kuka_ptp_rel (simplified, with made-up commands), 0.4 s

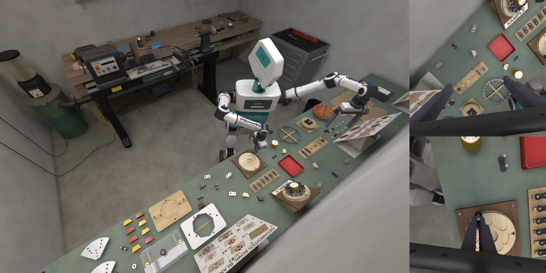R joints 110 12 -109 99 108 -73 -26, 406 -2 943, 0 0 -100, 96 29 0, 7. L joints -17 136 32 66 129 -112 4, 410 445 1262, 0 0 -100, 0 -100 0, 128. Torso joints 359. Base. Camera 1167 -365 2095, -61 -3 -79, -3 100 -1

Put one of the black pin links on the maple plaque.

R: PTP_REL {A1 -0.54, A2 7.60, A3 -1.25, A4 2.64, A5 -2.00, A6 -0.50, A7 -6.94}
R: GRIP(4.4)
L: PTP_REL {A1 -0.10, A2 0.11, A3 0.03, A4 -0.30, A5 0.02, A6 -0.12, A7 -0.15}
SET_torso({t1 -1.0})
